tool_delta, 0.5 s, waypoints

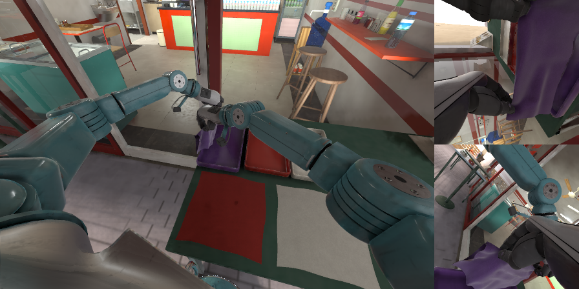R -46 382 453, -21 92 32, -70 -37 61, 0, tips 16 45 122, 18 57 125, 5 55 123. L -13 384 620, 15 71 69, -98 0 21, 0, tips 15 -47 124, 20 -61 125, 4 -55 126. Base. Head 28 46. Camera 535, 0 72 69, 100 0 0

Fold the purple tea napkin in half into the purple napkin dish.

R490466522501496493500t503525487i502480491m500494497 L522474523500500500501t504468483i500520492m501511494 B500500500
